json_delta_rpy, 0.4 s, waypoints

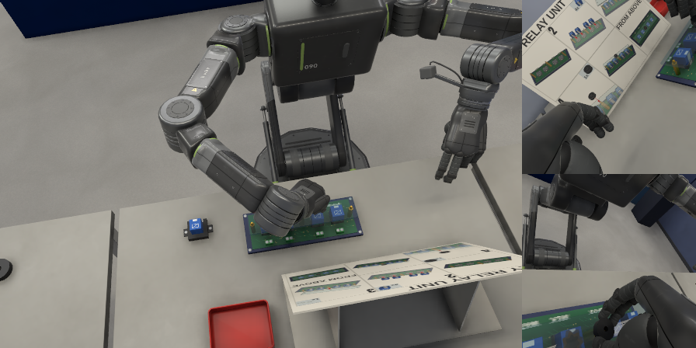R 515 -146 72, 0 1 -100, -74 67 0, 19, tips 17 29 125, 24 63 126, 6 63 125, -10 43 56, -22 42 51. L 472 184 123, 0 0 -100, -91 42 0, 67, tips 15 -6 124, 24 -88 125, 6 -88 125, -10 -40 66, -21 -39 60. Base. Camera 940 -234 923, -54 1 -84, 14 99 -8

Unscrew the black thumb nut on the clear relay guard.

{"right": {"position": {"x": -0.2, "y": 0.3, "z": 0.0}, "rotation": {"roll": -0.6, "pitch": 0.2, "yaw": 5.4}, "grip": 0.04, "thumb": {"thumb_x": -1.0, "thumb_y": 18.0, "thumb_z": -6.0}, "index": {"index_x": -1.3, "index_y": -7.8, "index_z": -2.3}, "middle": {"middle_x": -0.2, "middle_y": -6.9, "middle_z": -2.7}, "ring": {"ring_x": 0.3, "ring_y": -0.2, "ring_z": 0.1}, "little": {"little_x": 0.4, "little_y": 0.0, "little_z": -0.1}}, "left": {"position": {"x": -0.9, "y": -0.1, "z": 0.4}, "rotation": {"roll": -0.1, "pitch": 0.0, "yaw": 0.0}, "thumb": {"thumb_x": 0.0, "thumb_y": 0.3, "thumb_z": 0.0}, "index": {"index_x": 0.0, "index_y": -0.1, "index_z": 0.0}, "middle": {"middle_x": 0.0, "middle_y": 0.2, "middle_z": 0.0}, "ring": {"ring_x": 0.0, "ring_y": -0.1, "ring_z": -0.2}, "little": {"little_x": 0.1, "little_y": 0.0, "little_z": -0.1}}}
